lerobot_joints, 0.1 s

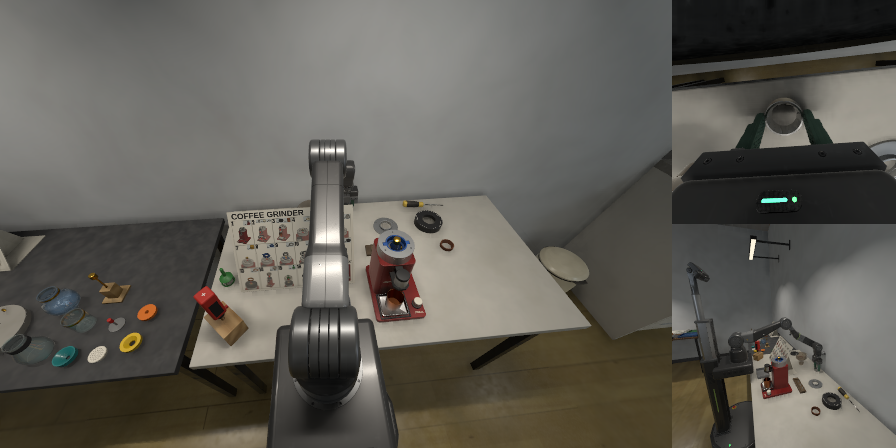R joints 5 81 39 0 58 -4, 766 -123 22, 4 0 -100, 0 -100 0, 55. Torso joints 535. Base. Camera -87 -7 817, 69 -6 -73, -8 -100 0
{"j1.pos": 4.7, "j2.pos": 81.1, "j3.pos": 39.1, "j4.pos": 0.1, "j5.pos": 57.6, "j6.pos": -4.4, "grip.pos": 50, "t1.pos": 534.7, "forward.pos": 0.0, "left.pos": 0.0, "turn_left.pos": 0.0}

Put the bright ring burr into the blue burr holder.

{"j1.pos": 4.6, "j2.pos": 81.1, "j3.pos": 39.1, "j4.pos": 0.0, "j5.pos": 57.6, "j6.pos": -4.4, "grip.pos": 47, "t1.pos": 534.7, "forward.pos": -0.1, "left.pos": -0.1, "turn_left.pos": 0.0}
